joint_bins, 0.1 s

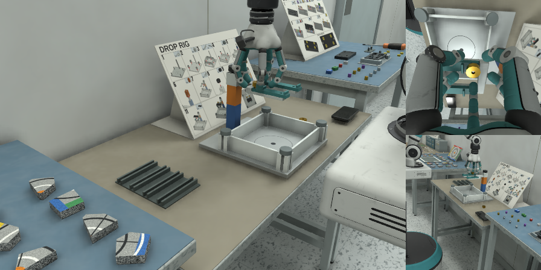R joints 22 13 115 0 52 30, 489 -170 200, 0 0 -100, 61 -79 0, 57, tips 0 -37 147, 35 -11 147, 22 29 146, -21 30 146, -34 -11 146. Torso joints 626. Base. Camera 36 642 471, 56 -71 -42, -79 -62 0

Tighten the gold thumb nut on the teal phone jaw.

128 128 128 128 128 129 93 128 128 128 128 128 128 128 128 128 128 128 128 128 128 128 128 128 128 128
